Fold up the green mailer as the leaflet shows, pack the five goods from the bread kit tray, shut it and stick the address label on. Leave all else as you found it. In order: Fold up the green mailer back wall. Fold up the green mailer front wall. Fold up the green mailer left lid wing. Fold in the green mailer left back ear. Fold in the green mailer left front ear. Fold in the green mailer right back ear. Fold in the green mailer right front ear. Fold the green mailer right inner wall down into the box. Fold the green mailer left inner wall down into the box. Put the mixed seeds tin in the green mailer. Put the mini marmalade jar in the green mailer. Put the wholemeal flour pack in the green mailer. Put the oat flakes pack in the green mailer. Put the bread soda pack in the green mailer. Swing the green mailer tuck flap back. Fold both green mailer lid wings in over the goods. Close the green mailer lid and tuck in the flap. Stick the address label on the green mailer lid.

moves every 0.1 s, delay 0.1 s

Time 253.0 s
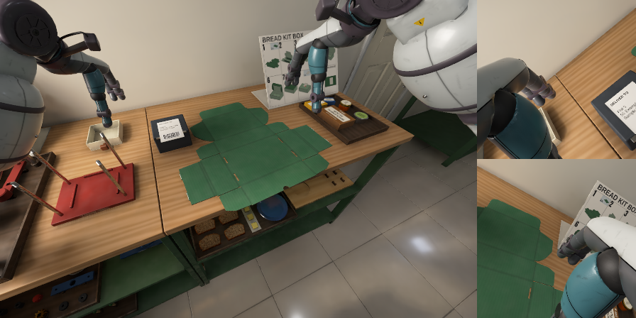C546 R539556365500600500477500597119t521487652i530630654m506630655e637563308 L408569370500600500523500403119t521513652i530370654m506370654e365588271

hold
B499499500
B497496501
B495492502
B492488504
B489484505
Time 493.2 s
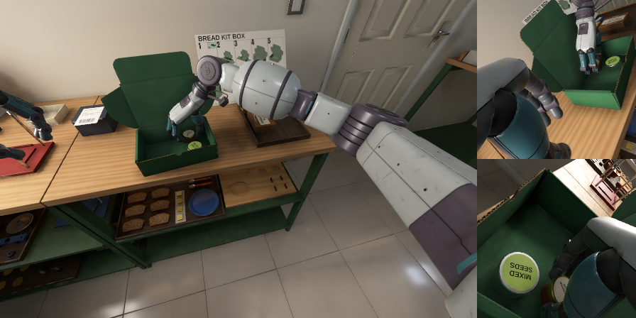C546 R452610386495599513406500465036t521528653i530582654m505588655e576569341 L383566328508598516456518412037t521470653i530413654m506414654e331540192

Rt500507499i500497500m500496499
Rt501500500i501500500m500500501
Rt500499500i500501500m500501500
hold
Rt500499500i499501500m500501499
Rt500499500i500502500m500502500
Rt500498500i500503500m500503500
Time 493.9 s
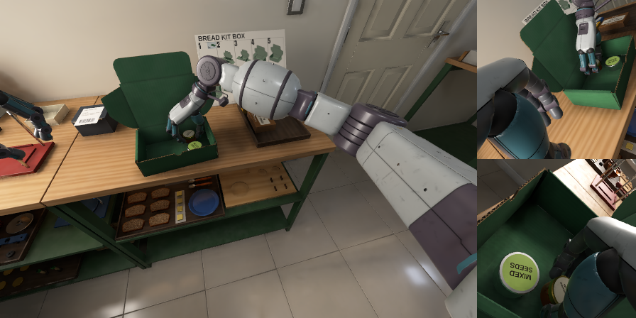C546 R452610386495599513406500465040t522526653i530584655m505589655e576569341 L383566328508598516456518412037t521470653i530413654m506414654e331540192

Rm500502500
Rm500500499
Rt500501500i500503500m500499500
R500499500t500501500i500503500
R501498500
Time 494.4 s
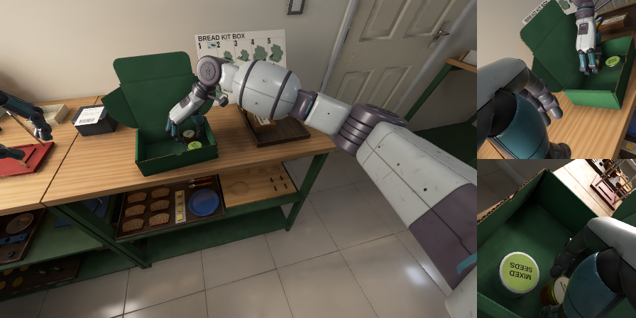C546 R452610386495599513406500465044t522525653i530589655m505591655e576569341 L383566328508598516456518412037t521470653i530413654m506414654e331540192

R501497500m501500500
R500496500i499501500
R500492500
R499484499
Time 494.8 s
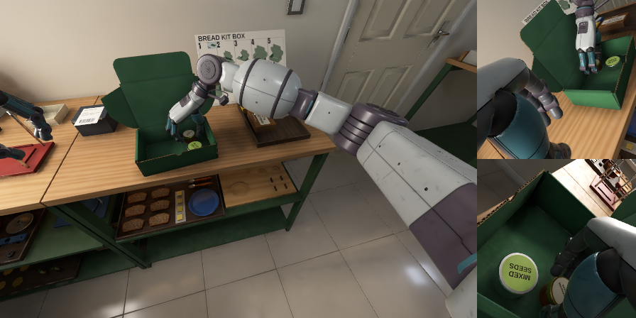C546 R452609386495599513406500465045t522525653i530590655m506591655e576569341 L383566328508598516456518412037t521470653i530413654m506414654e331540192

R500475498
R500467498
R504465499t500499500i500501500m500501500
R508466501e505481503
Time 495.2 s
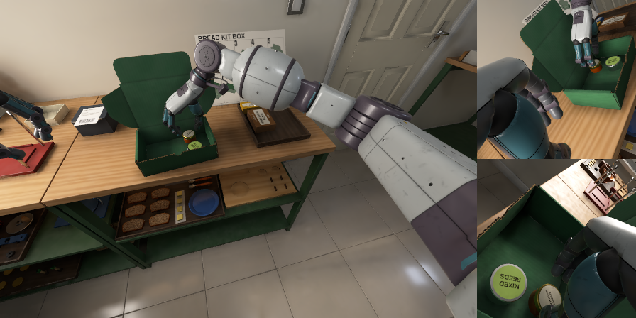C546 R452597385495599513406500465045t522525653i529590655m506591655e576564342 L383566328508598516456518412037t521470653i530413654m506414654e331540192

R508475502
R505488501500501500500
hold
hold
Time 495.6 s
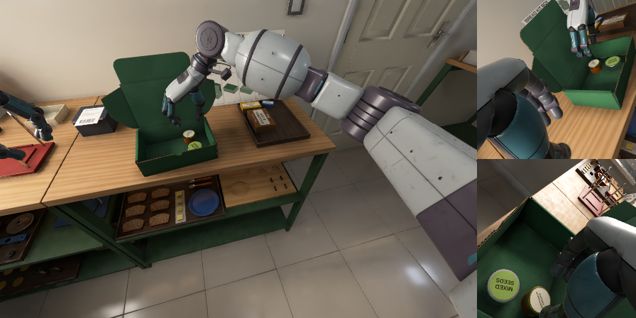C546 R454590386495599513406500466046t522525653i530591655m506592655e578560342 L383566328508598516456518412037t521470653i530413654m506414654e331540192

hold
R515494504499500499500t500498500i500502500m500502500
R532489508499501499500m500501500
R546488512499502500500t500495500i500505500m500504500
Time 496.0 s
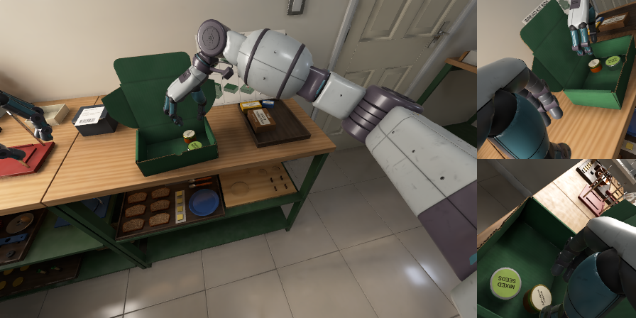C546 R458589386496599513406500466048t522524653i530592655m506593655e579560342 L383566328508598516456518412037t521470653i530413654m506414654e331540192

R550493512498502500500t500498500i500501500m500501500e534496491
R550495514498502499500t500496500i500504500m500504500
R548497515498502499500t500499500i500501500m500501500
R547502518498502499500t500496500i500504500m500504500
